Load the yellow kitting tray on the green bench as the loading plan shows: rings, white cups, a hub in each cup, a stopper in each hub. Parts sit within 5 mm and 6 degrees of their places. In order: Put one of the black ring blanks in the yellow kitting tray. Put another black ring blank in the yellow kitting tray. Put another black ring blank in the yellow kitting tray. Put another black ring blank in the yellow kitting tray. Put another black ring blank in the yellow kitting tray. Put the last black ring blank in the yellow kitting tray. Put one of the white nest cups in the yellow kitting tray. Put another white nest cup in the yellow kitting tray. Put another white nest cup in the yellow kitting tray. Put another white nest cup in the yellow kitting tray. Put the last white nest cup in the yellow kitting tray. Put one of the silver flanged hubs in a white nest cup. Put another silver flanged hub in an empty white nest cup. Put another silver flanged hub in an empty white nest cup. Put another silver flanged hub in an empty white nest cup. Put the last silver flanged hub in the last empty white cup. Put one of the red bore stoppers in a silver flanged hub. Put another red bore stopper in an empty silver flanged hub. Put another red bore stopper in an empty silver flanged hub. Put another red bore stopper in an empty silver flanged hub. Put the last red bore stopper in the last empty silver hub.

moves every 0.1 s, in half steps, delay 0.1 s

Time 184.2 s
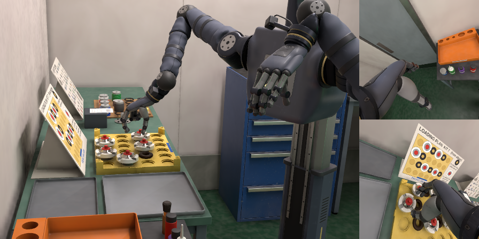C517 R464636671497600495402498519054t515513625i524582626m506582626r490541564l478539557e511534724 L553565501500600500576500565096t515512623i521394624m504394625r487393622l472396602e624571489

hold
R500500500l500500501
hold
hold
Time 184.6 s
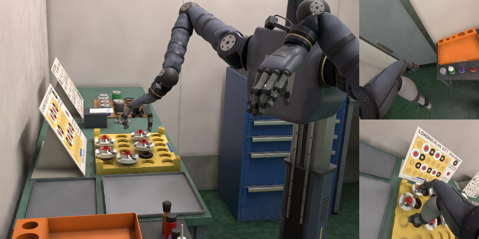C517 R466633670497600495402498519075t515502624i524591626m507591626r490541565l479539559e512532724 L553565501500600500576500565096t515512623i521394624m504394625r487393622l472396602e624571489

hold
hold
hold
hold
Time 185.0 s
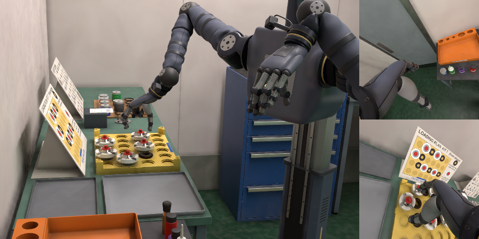C517 R466633670497600495402498519075t515502624i524591626m507591626r490541566l478539559e512532724 L553565501500600500576500565096t515512623i521394624m504394625r487393622l472396602e624571489

hold
hold
hold
hold
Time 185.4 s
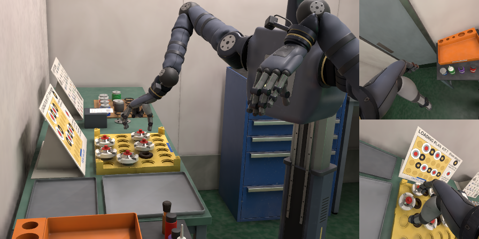C517 R466633670497600495402498519075t515502624i524591626m507591626r490541566l478539559e512532724 L553565501500600500576500565096t515512623i521394624m504394625r487393622l472396602e624571489

done
